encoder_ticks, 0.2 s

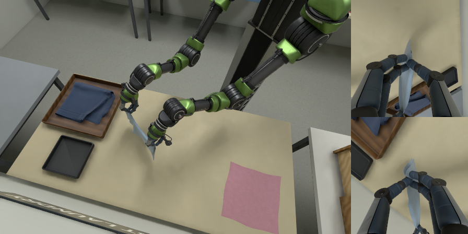R joints -11 36 78 -11 -62 -166, 777 -115 177, 24 0 -97, -97 4 -24, 0, tips 0 -3 144, 12 8 147, -12 6 146. L joints -11 36 79 -13 -62 -165, 774 114 174, 24 0 -97, 97 6 24, 0, tips 0 4 145, 12 -13 144, -12 -6 147. Torso joints 607. Base. Camera 889 399 1016, -30 -36 -88, -80 60 3
1927,2463,2939,1919,1345,156,0,0,-3,144,12,8,147,-12,6,146,1922,2456,2943,1904,1347,176,0,0,4,145,12,-13,144,-12,-6,147,607,0,0,2048

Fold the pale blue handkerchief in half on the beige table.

1927,2455,2944,1919,1351,157,0,0,22,128,12,-15,134,-12,-15,134,1922,2450,2949,1902,1349,175,0,0,-23,127,12,-1,139,-12,18,134,607,0,0,2048
